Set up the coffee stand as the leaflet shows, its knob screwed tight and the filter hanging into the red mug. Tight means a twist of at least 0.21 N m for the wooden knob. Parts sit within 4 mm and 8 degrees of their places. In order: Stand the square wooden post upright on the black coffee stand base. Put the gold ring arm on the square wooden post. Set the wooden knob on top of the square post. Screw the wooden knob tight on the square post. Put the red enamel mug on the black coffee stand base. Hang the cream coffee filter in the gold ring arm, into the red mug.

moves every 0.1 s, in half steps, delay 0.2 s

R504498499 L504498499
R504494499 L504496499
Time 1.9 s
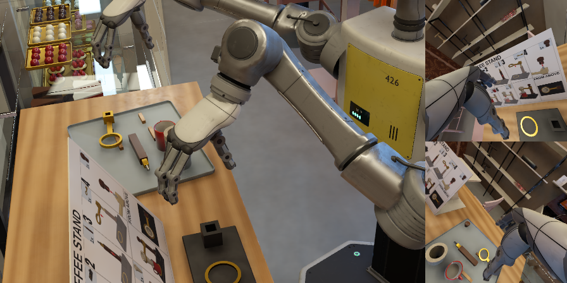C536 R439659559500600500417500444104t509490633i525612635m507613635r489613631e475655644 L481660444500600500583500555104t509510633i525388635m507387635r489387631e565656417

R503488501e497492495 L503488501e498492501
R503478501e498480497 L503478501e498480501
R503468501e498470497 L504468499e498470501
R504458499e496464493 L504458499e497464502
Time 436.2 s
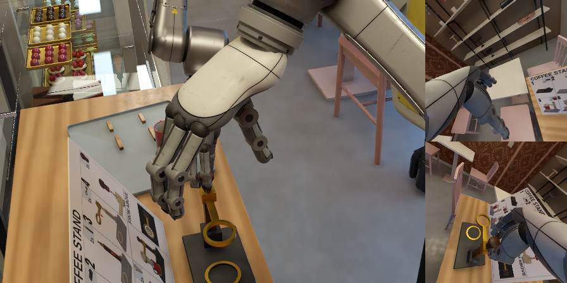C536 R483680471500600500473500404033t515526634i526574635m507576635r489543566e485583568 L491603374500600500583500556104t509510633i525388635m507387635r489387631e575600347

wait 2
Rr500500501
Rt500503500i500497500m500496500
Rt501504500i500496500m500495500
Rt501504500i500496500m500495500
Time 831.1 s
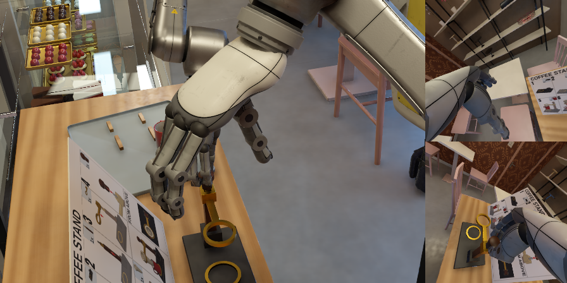C536 R483680471500600500473500404022t515531634i526569635m506569635r489544563e485583568 L491603375500600500583500556104t509510633i525388635m507387635r489387631e575600347

Rm500501500
Rt500500499i500501500
Ri500501500m500502500
Rt499496500i500504500m500505499
hold
Ri500503500
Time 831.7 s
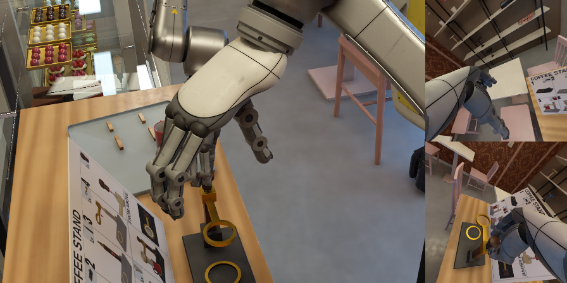C536 R483680471500600500473500404026t515528633i525570635m507571635r489544565e485583568 L491603374500600500583500556104t509510633i525388635m507387635r489387631e575600347

Rt500499500i500503500m500501500r500499503
Rm500501501r500499504
Rr500500504
Rr500500503
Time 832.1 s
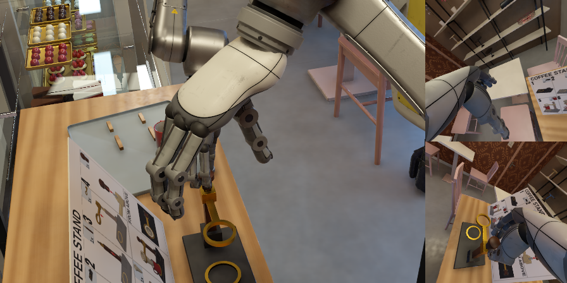C536 R483680471500600500473500404034t514525634i525575635m507575634r489543567e485583568 L491603374500600500583500556104t509510633i525388635m507387635r489387631e575600347

hold
Rt500502500i500497500m500497500
Rt500503500i500496500m500495500
Ri500496500
Rt500503501i500496500m500495500
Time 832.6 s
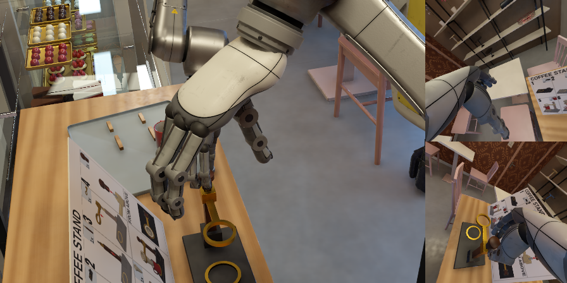C536 R483680471500600500473500404033t515526634i525575635m507575635r489543571e485583568 L491603374500600500583500556104t509510633i525388635m507387635r489387631e575600347

Ri500496500
Rt500503500
Rt500503499i500499500
Rt501510497i499497499m500496498r500501498
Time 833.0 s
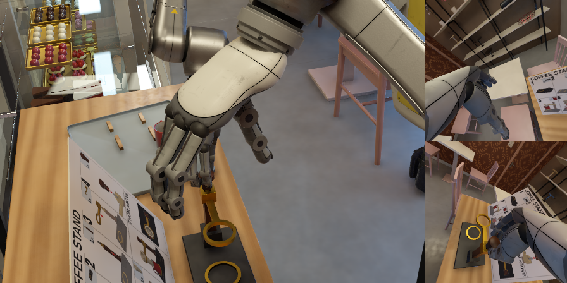C536 R483680471500600500473500404025t515529634i526569635m507570635r489543571e485583568 L491603374500600500583500556104t509510633i525388635m507387635r489387631e575600347

Rt501515496i499494498m500493497r500500497
Rt501515496r500500497
Rt501516496i499493498m499492497r500500497
Rt500508498i499497499m500496499r500500499
Rt500499500i500501500m500501500r500500502
hold
Rt500499500i500501500m500501500
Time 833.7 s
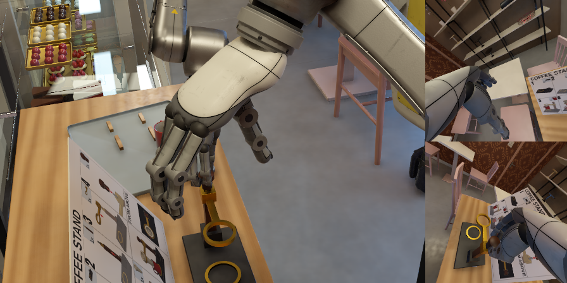C536 R483680471500600500473500404024t515530634i525570635m507570635r489543567e485583568 L491603375500600500583500556104t509510633i525388635m507387635r489387631e575600347

Rt500499500i500501500m500501500
Rt500499500i500502500m500502500
Rt499496500i500504500m500504500
hold
Rt500498500i500503500m500503500
Ri500502500m500502500r500500501
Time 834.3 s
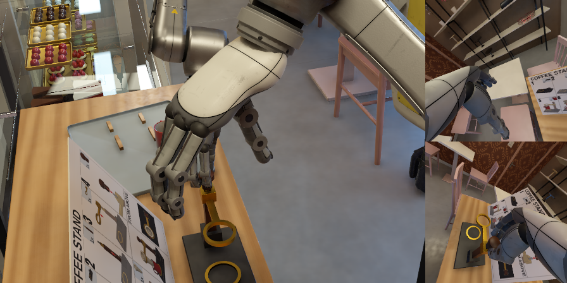C536 R483680471500600500473500404032t514526634i525574635m507574635r489544569e485583568 L491603374500600500583500556104t509510633i525388635m507387635r489387631e575600347

Ri500502500
Rm500501500r500500502
hold
Rt500499500
Rt500503500i500497500m500497500
Rt501504500i500496500m500495500
hold
Rt501503500i500496500m500495500
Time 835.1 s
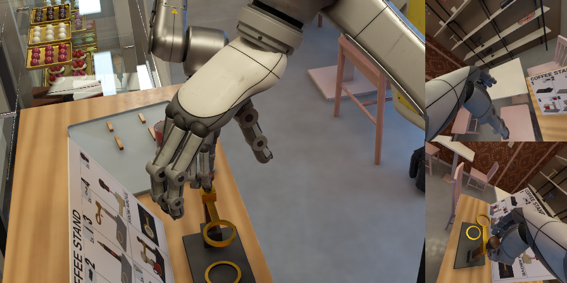C536 R483680471500600500473500404033t515526634i525575635m507575635r489543571e485583568 L491603374500600500583500556104t509510633i525388635m507387635r489387631e575600347

Rt500503500i500496500
Rt500502500i500499500m500499500
Rt501509498i500498499m500496498r500500497
Rt501515496i499495498m499493497
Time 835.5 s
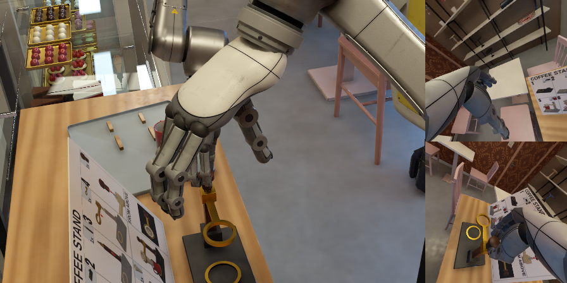C536 R483680471500600500473500404026t515529634i525570635m507571636r489543571e485583568 L491603375500600500583500556104t509510633i525388635m507387635r489387631e575600347

Rt501516495i499494498r500500497
Rt501517495i499493498m500491497r500500497
Rt501515496m500492497r500500497
Rt501514496r500500497
Rt501515496i499494499r500500497
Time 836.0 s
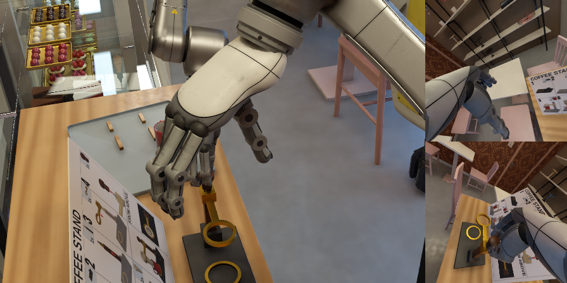C536 R483680471500600500473500404022t515531633i525570634m507570635r489544567e485583568 L491603375500600500583500556104t509510633i525388635m507387635r489387631e575600347

Rt500508498i500497499m500496498r500500499
Rt500501500i500501500m501500500r500500502
Rt500499500m500501500
Ri500501500m500501500
Rt500499500i500501500m500501500
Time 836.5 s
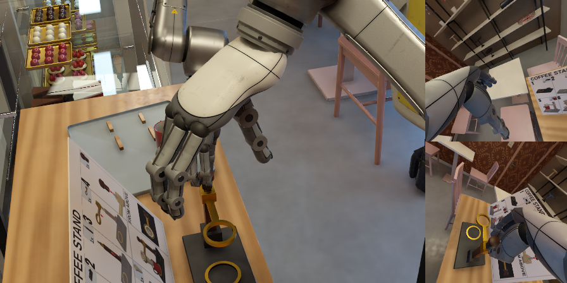C536 R483680471500600500473500404023t515531634i526570635m507570635r489544565e485583568 L491603375500600500583500556104t509510633i525388635m507387635r489387631e575600347

Ri500502500m500501500
Rt500497500i500503500m500504500
Ri500502500m500503500
hold
Rt500499500i500502500m500502500r500500502
Rt500499500m500502500r500500503
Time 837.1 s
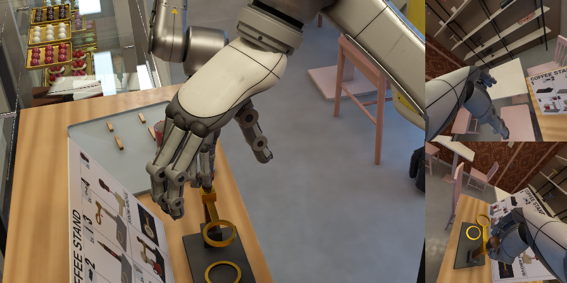C536 R483680471500600500473500404032t515526634i526573635m507574635r489544567e485583568 L491603374500600500583500556104t509510633i525388635m507387635r489387631e575600347

Rr500500503
Ri500502501r500500503
Rt500499500
Rt500503500i500498500m500497500
Rt501504500i500495500m500495500
Ri500495500
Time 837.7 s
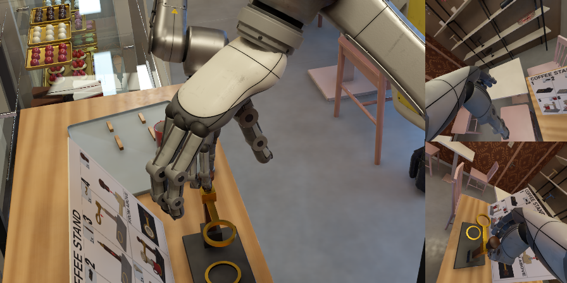C536 R483680471500600500473500404035t514525634i526577636m507576635r489543571e485583568 L491603374500600500583500556104t509510633i525388635m507387635r489387631e575600347

Rt501503500i500496500m500495500
Rt500503500i500496500
Rt500505499i500498499m500498499
Rt501512497i499495499m500495498r500500497
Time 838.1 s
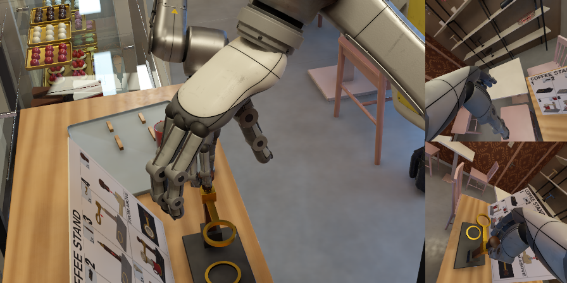C536 R483680471500600500473500404025t515529634i526570635m507571635r489544571e485583568 L491603375500600500583500556104t509510633i525388635m507387635r489387631e575600347

Rt501516496i499494498m500494497
Rt501514496r500500497
Rt501515496i499492498m499492497r500500497
Rt501515496r500500497
Rt501515496r500500497
Rt501515496i499493498m500493498r500500497
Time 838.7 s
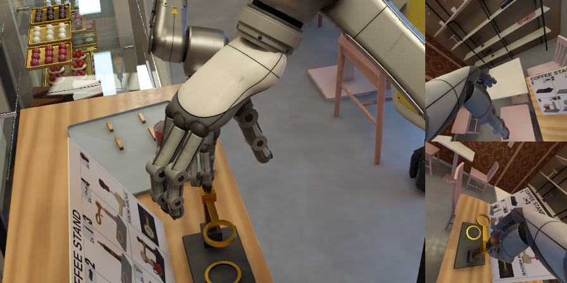C536 R483680471500600500473500404022t515531634i526569635m507570635r489544567e485583568 L491603375500600500583500556104t509510633i525388635m507387635r489387631e575600347

Rt500508498i499497499m500497499r500500499
Rt500501500i500501500m500501500r500500502
Rt500499500
Rm500501500
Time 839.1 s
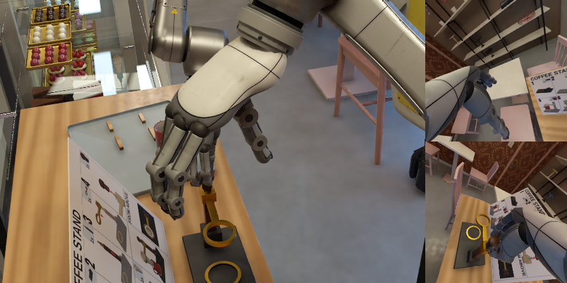C536 R483680471500600500473500404023t515530634i526570635m506570635r489544565e485583568 L491603375500600500583500556104t509510633i525388635m507387635r489387631e575600347

Rt500499500i500501500m500501500
hold
Rt499496500i500504500m500504500
hold
Ri500503500
Rt500499500i500503500m500502500r500500502
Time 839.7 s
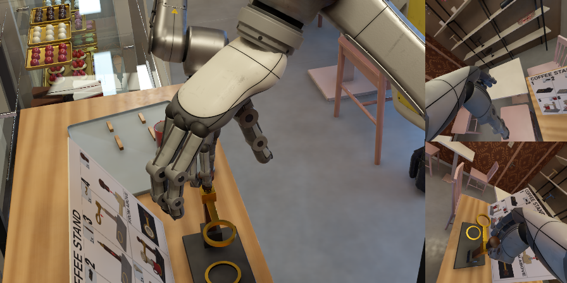C536 R483680471500600500473500404032t515526634i526573635m506574635r489544567e485583568 L491603374500600500583500556104t509510633i525388635m507387635r489387631e575600347

Rr500500503
Rr500500504
hold
Rm501501500
Rt501504500i500497500m501497500r500500501
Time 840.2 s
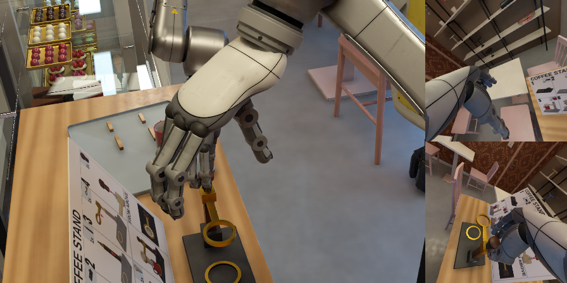C536 R483680471500600500473500404035t514525634i526576635m506576635r489544570e485583568 L491603374500600500583500556104t509510633i525388635m507387635r489387631e575600347

Rt501505500i500496500m500496500
Ri500496500m500496500
Rt501504500i500496500m500496500
Rt500501500i499500500m500501500
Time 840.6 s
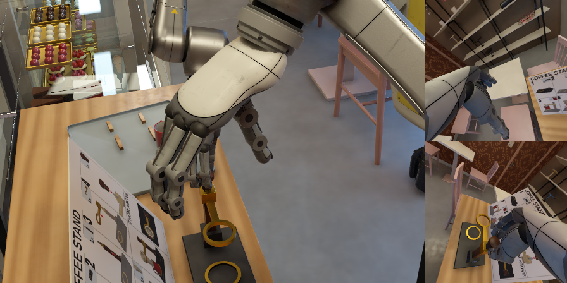C536 R483680471500600500473500404028t515529634i526573635m507573635r489544571e485583568 L491603375500600500583500556104t509510633i525388635m507387635r489387631e575600347

Rt500506498i499498499m500498499r500500499
Rt501515496i499495499m500494498r500500497
Rt502523492i499490497m499490496
Rt502521493r500500497
Rt502522493i499490497m499490496r500500497
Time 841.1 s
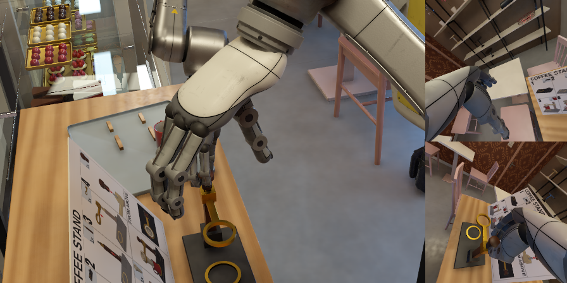C536 R483680471500600500473500404024t515531634i525571635m507571635r489544570e485583568 L491603375500600500583500556104t509510633i525388635m507387635r489387631e575600347

Rt502521493m500490497r500500497
Rt501521493i499490497r500500497
Rt501522493r500501497
Rt501511497i499495499m500495498r500500499
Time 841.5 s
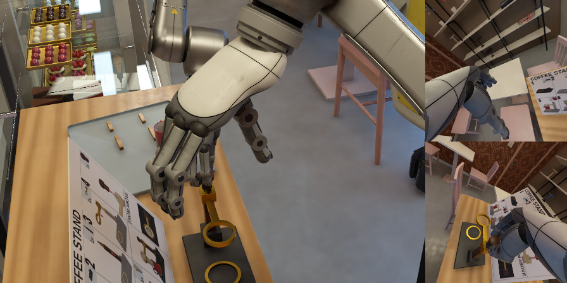C536 R483680471500600500473500404022t516532633i525570635m506570634r489544565e485583568 L491603375500600500583500556104t509510633i525388635m507387635r489387631e575600347

Rt500501500i499500500m500500499r500500502
Rt500499500i500501500m500501500
Ri500501500
Ri500501500m500501500
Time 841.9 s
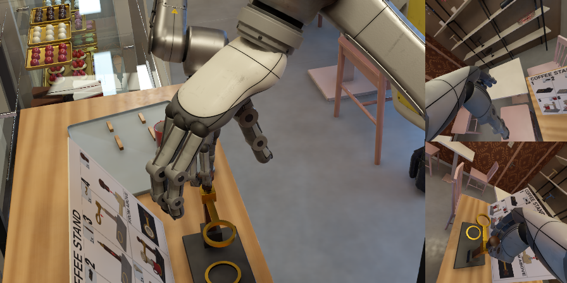C536 R483680471500600500473500404025t515530634i525571635m506571634r489544566e485583568 L491603374500600500583500556104t509510633i525388635m507387635r489387631e576600347

Rt500500499i500502500m500502500
Rt500497500i500504500m500504500
Ri500502500
Rt500498500i500501500m500501500
Rt500498500i500501500m500501500r500500502
Ri500502500r500500503
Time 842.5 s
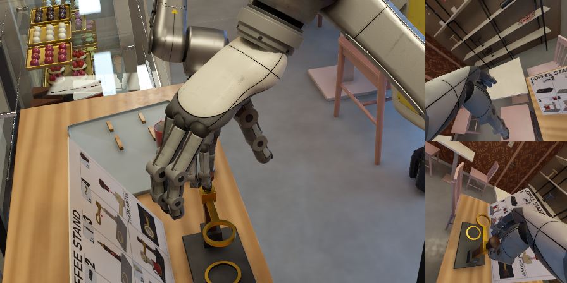C536 R483680471500600500473500404032t515527634i525574635m506575635r489544567e485583568 L491603374500600500583500556104t509510633i525388635m507387635r489387631e575600347

Rm500502501r500500504
hold
Rt500499501
Rt500502501i500498501m500497500r500500501
Rt501504501i500497501m500495500
Rt501505500i500496500m500495500
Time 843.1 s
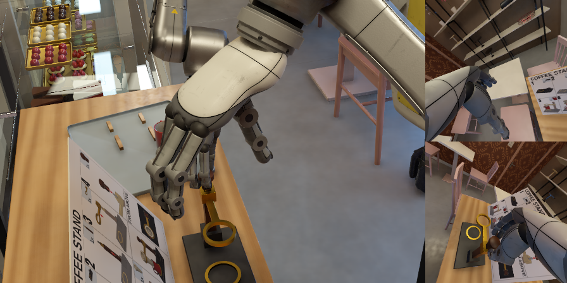C536 R483680471500600500473500404035t514525634i525576635m506576635r489544571e485583568 L491603375500600500583500556104t509510633i525388635m507387635r489387631e575600347

Rt501505500i500494500m500495500
Rt501507498i500496499m500497499
Rt501515496i499494498m500494497r500500497
Rt502520494i499492497m500492496
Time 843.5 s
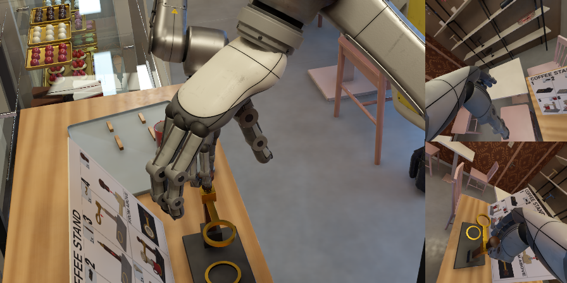C536 R483680471500600500473500404025t515529635i525571636m506571636r489544571e485583568 L491603375500600500583500556104t509510633i525388635m507387635r489387631e575600347

Rt501518495r500500497
Rt501519494i499492498m500492497r500500497
Rt501519494r500500497
Rt501519494r500500497
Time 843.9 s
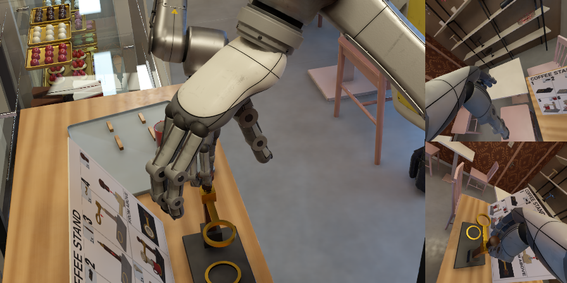C536 R483680471500600500473500404022t515532634i525570635m506570635r489544568e485583568 L491603375500600500583500556104t509510633i525388635m507387635r489387631e575600347

Rt501518494r500501497
Rt501518494r500501497
Rt500509498i499496499m500496499r500500499
Rt500500501i500499500m500499500r500499502
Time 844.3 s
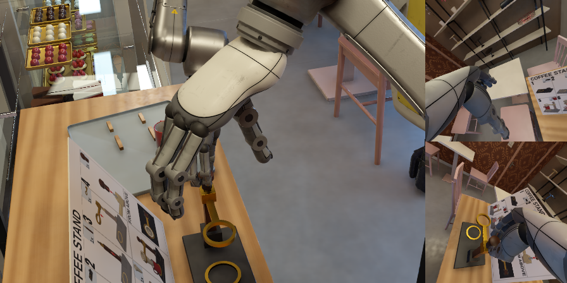C536 R483680471500600500473500404022t516532634i525570635m507570635r489544564e485583568 L491603375500600500583500556104t509510633i525388635m507387635r489387631e575600347

Rt500499500i500501500m500501500
hold
Rt500500499i500502500m500501500
Rm500502500
Rt500497500i500504500m500505500
Rt499496500m500504500
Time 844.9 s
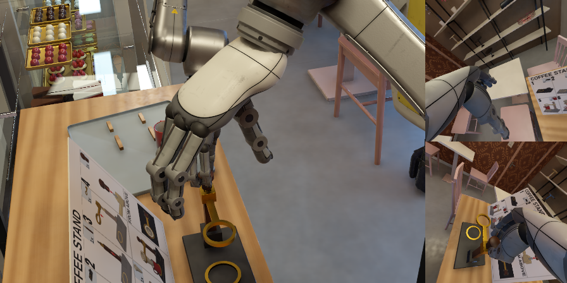C536 R483680471500600500473500404027t515529634i525572635m507572635r489544565e485583568 L491603374500600500583500556104t509510633i525388635m507387635r489387631e575600347

Rm500502500
Ri500502500r500500502
Rm500501500r500500504
Rr500500504
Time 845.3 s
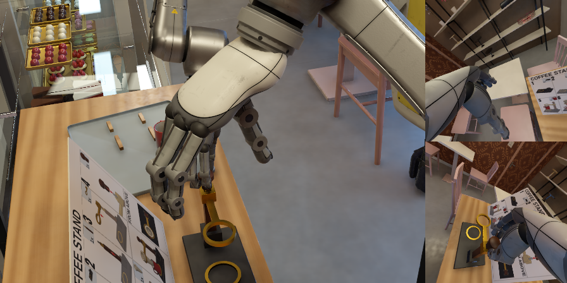C536 R483680471500600500473500404034t514525634i525575635m507576635r489544566e485583568 L491603374500600500583500556104t509510633i525388635m507387635r489387631e575600347

Rr500500504
hold
Rt501503500i500498500m500497500
Rt501505500i500496500m500495500
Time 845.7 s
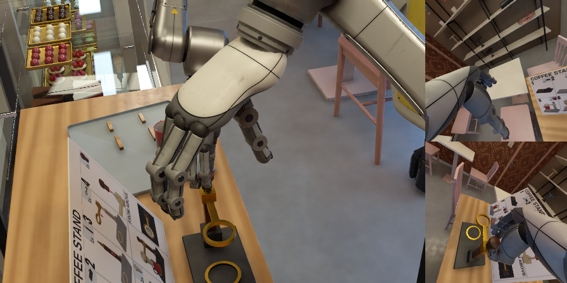C536 R483680471500600500473500404035t514525634i525576635m507577635r489544571e485583568 L491603374500600500583500556104t509510633i525388635m507387635r489387631e575600347

hold
Rt501504500i500496500m500495500
Rt500499500i500496500
Rt500504499i500499500m500499499
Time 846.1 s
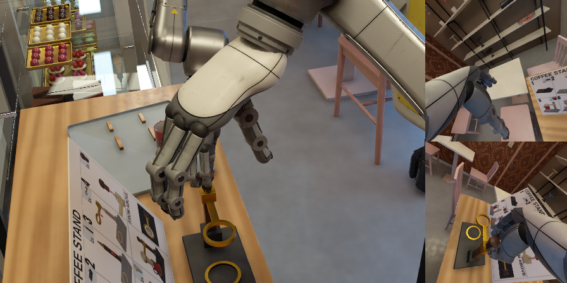C536 R483680471500600500473500404027t515529634i525572635m507572635r489544571e485583568 L491603375500600500583500556104t509510633i525388635m507387635r489387631e575600347

Rt501512497i499497499m500496498r500500497
Rt501511497m500497498
Rt501510498m500496499r500500497
Rt500512497i500496499m500495498r500500497
Rt501514496i500494498m500493498r500500497
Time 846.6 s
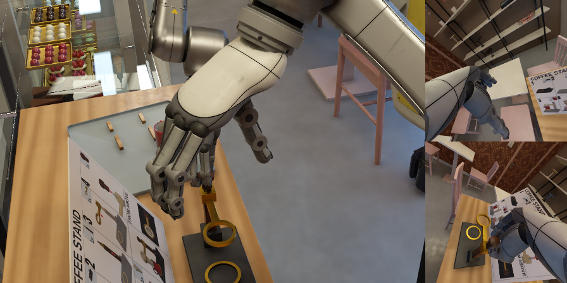C536 R483680471500600500473500404023t515531633i525570635m507571635r489544569e485583568 L491603375500600500583500556104t509510633i525388635m507387635r489387631e575600347

Rt501514496r500500497
Rt501516495i499493498m500492497r500501497
Rt500508498i499497499m500496499r500500499
Rt500499500i500501500m500501500r500500502
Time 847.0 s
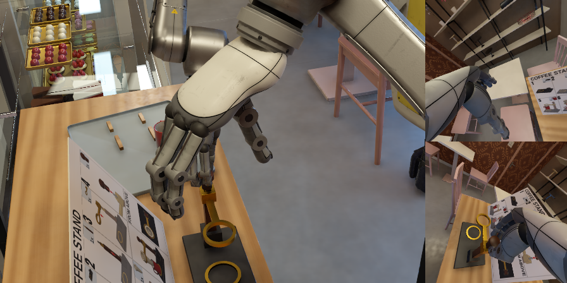C536 R483680471500600500473500404022t515532634i526570635m507570635r489544565e485583568 L491603375500600500583500556104t509510633i525388635m507387635r489387631e575600347

hold
Ri500501500m500501500
Rt500500499i500501500m500501500
Rt500499500i500502500m500502500
Rt500497500i500503500m500504500
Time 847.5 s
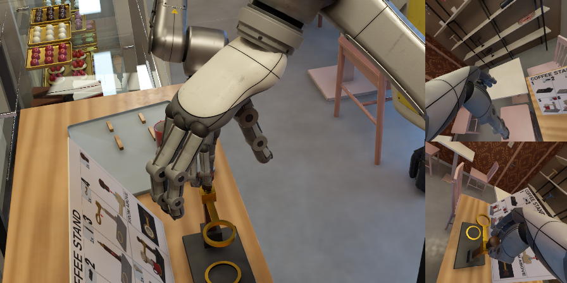C536 R483680471500600500473500404027t515529633i526572635m507572635r489544566e485583568 L491603374500600500583500556104t509510633i525388635m507387635r489387631e575600347

Rm500503500
hold
Rt500499500i500502500m500501500r500500502
Rt500499500m500501500r500499504
Rt500498501i500502501
hold
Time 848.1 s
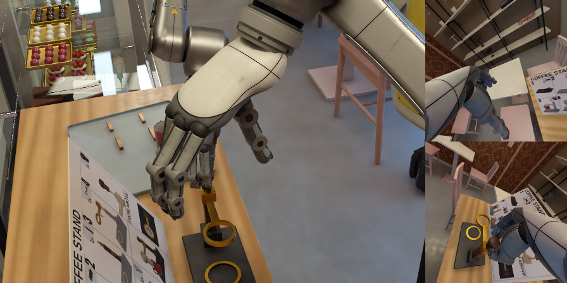C536 R483680471500600500473500404033t515526634i526575635m507576635r489544567e485583568 L491603374500600500583500556104t509510633i525388635m507387635r489387631e575600347

Rr500500501
Rt501503500i500498500m500497500
Rt501506500i500494500m500496500
Rt501506500m500496500r500500501
Rt501505500i500495500m500496500
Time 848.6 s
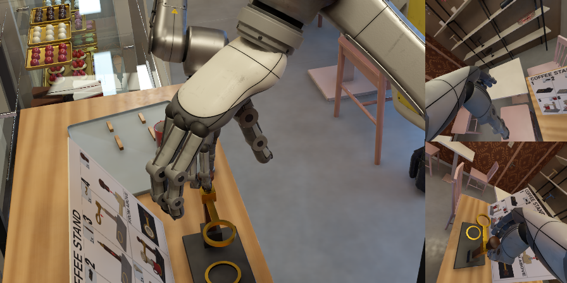C536 R483680471500600500473500404033t515526634i526575636m507575635r489543571e485583568 L491603374500600500583500556104t509510633i525388635m507387635r489387631e575600347

Rt500502499i500499499m500499500
Rt501510498i499496499m500497499r500501498
Rt502518494i499492497m500493497r500500497
Rt502523492i499490497m499490496r500500497
Rt502522493r500500497
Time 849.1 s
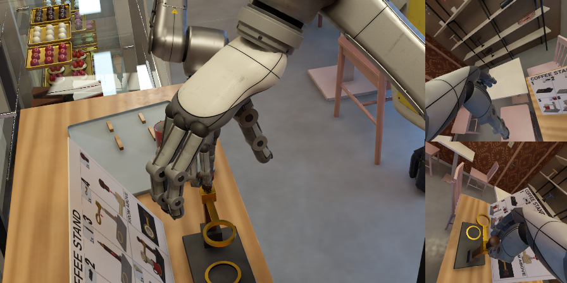C536 R483680471500600500473500404024t515531634i525570635m507571635r489544570e485583568 L491603375500600500583500556104t509510633i525388635m507387635r489387631e575600347

Rt502522493i498489497m499490496r500500497
Rt502522493r500500497
Rt502521493r500500497
Rt501521493m500491497r500501497
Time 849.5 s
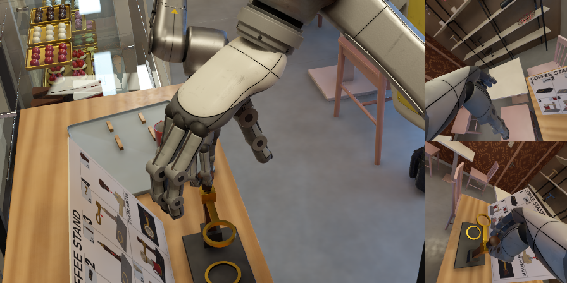C536 R483680471500600500473500404021t516532634i526569635m506570634r489544567e485583568 L491603375500600500583500556104t509510633i525388635m507387635r489387631e575600347

Rt501511498i499495499m500496499r500500499
Rt500501500i501500500m500501500r500500502
Rt500499500i500501500
hold
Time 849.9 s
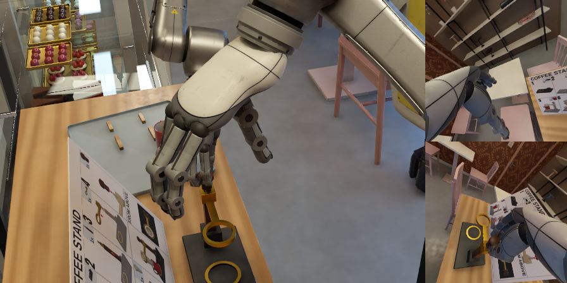C536 R483680471500600500473500404023t515531634i526569635m506570635r489544564e485583568 L491603375500600500583500556104t509510633i525388635m507387635r489387631e575600347

Ri499501500m500501500
Rt500500499i500501500
Rt500497500i500504500m500505500
Rt499496500m500504500
Ri500503500m500502500
Ri500502500r500500502
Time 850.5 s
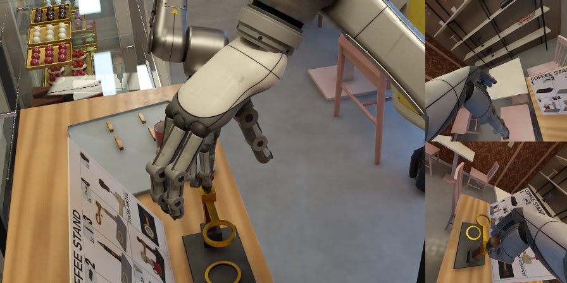C536 R483680471500600500473500404031t515527634i525574635m506575635r489544566e485583568 L491603374500600500583500556104t509510633i525388635m507387635r489387631e575600347

Ri500502500m501500500r500500504
Rm501501500
Rr500500503
Rm500501501
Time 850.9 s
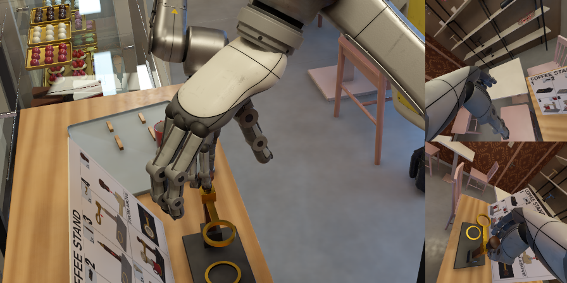C536 R483680471500600500473500404034t514525634i525576635m507575635r489544569e485583568 L491603374500600500583500556104t509510633i525388635m507387635r489387631e575600347

Rt501503500i500497500m500497500
Rt501505500i500496500m500496500r500500501
Ri500496500m500495500
Rt501504500i500496500m500496500
Rt500499500i500501500m500501500
